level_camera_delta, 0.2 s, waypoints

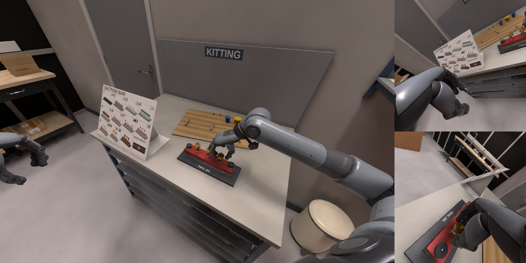R 103 461 415, 1 100 0, -95 1 32, 33, tips 17 22 123, 26 71 125, 6 71 125, -13 40 66. L -404 283 209, 0 100 0, 0 0 -100, 32, tips 17 -22 124, 26 -71 124, 6 -71 124, -13 -40 67. Base. Head -17 38. Camera 1412, 0 62 78, 100 0 0

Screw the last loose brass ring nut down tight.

R500499500500487502501t500500500i500501500m500500500r500500499 L500500500500500500499t500500500i500500500m500500500r500500499 B500500500
